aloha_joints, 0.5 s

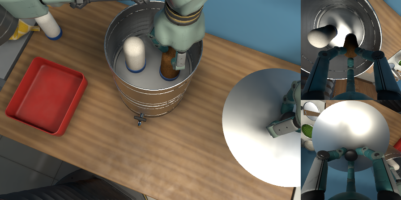R joints 102 36 -88 82 -125 125 93, 560 -232 365, 0 0 -100, 0 100 0, 22, tips 0 -20 146, 17 12 146, -14 9 146. L joints 97 5 -97 57 -114 106 -1, 603 12 276, 0 0 -100, 94 -34 0, 25, tips 0 19 146, 18 -10 146, -18 -11 147. Torso joints 438. Camera 368 -74 797, 21 13 -97, 54 -84 1
[1.685, 0.079, -1.697, 1.002, -1.996, 1.851, -0.026, 0.18, 0.000, 0.019, 0.146, 0.018, -0.010, 0.146, -0.018, -0.011, 0.147, 1.785, 0.633, -1.540, 1.430, -2.184, 2.175, 1.622, 0.15, 0.000, -0.020, 0.146, 0.017, 0.012, 0.146, -0.014, 0.009, 0.146, 0.438]

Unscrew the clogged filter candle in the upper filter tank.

[1.661, 0.081, -1.651, 1.005, -2.060, 1.886, 0.632, 0.07, 0.000, 0.015, 0.145, 0.012, -0.007, 0.143, -0.011, -0.007, 0.144, 1.787, 0.632, -1.541, 1.427, -2.183, 2.177, 1.619, 0.05, -0.002, -0.001, 0.135, -0.012, -0.003, 0.125, 0.012, -0.001, 0.131, 0.438]
